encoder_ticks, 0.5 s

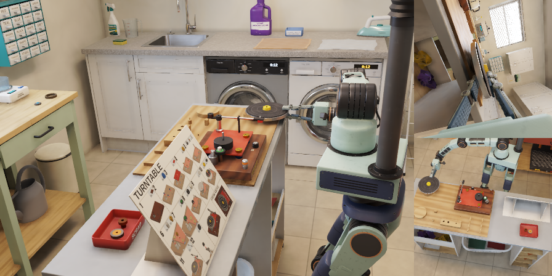R joints 79 93 -4 46 95 92 -48, 408 -559 42, 99 17 1, -1 -1 100, 24. Torso joints 406. Base. Camera -154 1291 803, 43 -80 -42, -89 -45 -6
2942,3103,1999,2571,3124,3098,1502,24,406,0,0,2048

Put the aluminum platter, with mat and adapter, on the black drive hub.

2917,3107,2015,2564,3132,3068,1505,24,406,0,0,2048
